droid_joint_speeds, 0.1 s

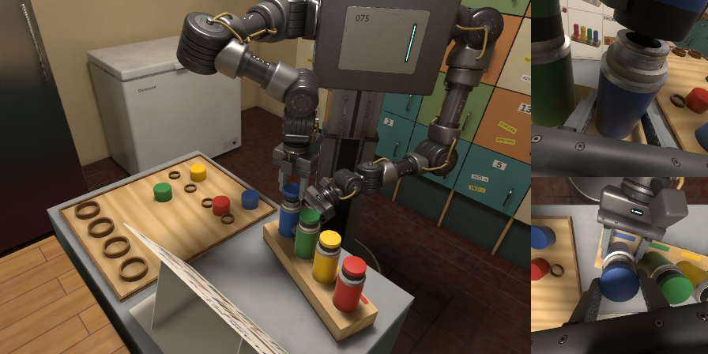R joints 93 30 -115 125 -69 -11 -150, 402 -206 969, 0 0 -100, 46 89 0, 50. L joints 12 0 -68 84 6 -22 12, 401 -205 854, 51 -77 -37, -83 -56 0, 60. Torso joints 854. Base. Camera 1185 -211 1550, -82 -7 -57, -11 99 3

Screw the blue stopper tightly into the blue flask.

[-0.03, -0.01, 0.00, -0.05, 0.01, -0.01, -0.04, 0.63, 0.00, 0.00, 0.00, 0.00, 0.00, 0.00, 0.00, 0.55, 0.000, 0.000, 0.000, 0.00]
